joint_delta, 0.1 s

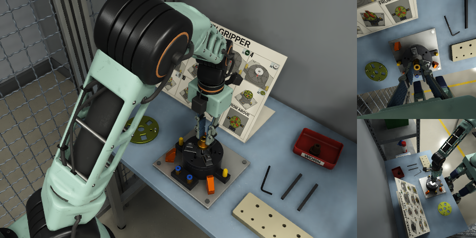R joints 24 25 33 112 -18 48 19, 468 29 143, 0 0 -100, 0 -100 0, 20. Torso joints 404. Base. Camera -28 -317 867, 50 45 -74, 67 -74 1

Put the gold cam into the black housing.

R498504497503497493503480 B500500500
